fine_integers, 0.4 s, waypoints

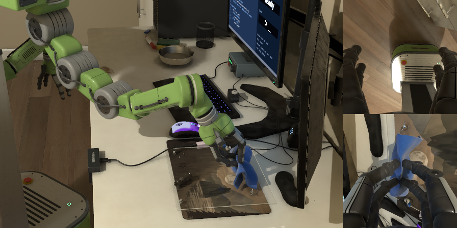R 119 -870 818, 36 -42 -83, -59 59 -56, 1, tips 19 -6 148, 18 11 148, -18 7 147, -18 -10 147. L 369 161 595, 0 0 -100, 0 -100 0, 126, tips 18 74 147, 18 -74 147, -18 -74 147, -18 74 147. Camera -916 -1382 1605, 71 50 -50, 59 -81 2
11942,-86956,81796,-10704,26307,-8175,90,1915,-629,14786,1842,1061,14794,-1842,714,14715,-1842,-963,14742,36890,16138,59456,-31399,0,16,12610,1842,7400,14657,1842,-7406,14654,-1842,-7406,14654,-1842,7408,14654

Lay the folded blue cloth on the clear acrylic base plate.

10362,-85571,80667,-10696,26299,-8158,0,1815,513,14266,1842,-583,14098,-1842,-756,14035,-1842,483,14103,36886,16129,59446,-31411,-6,22,12610,1842,7400,14657,1842,-7406,14654,-1842,-7406,14654,-1842,7408,14653
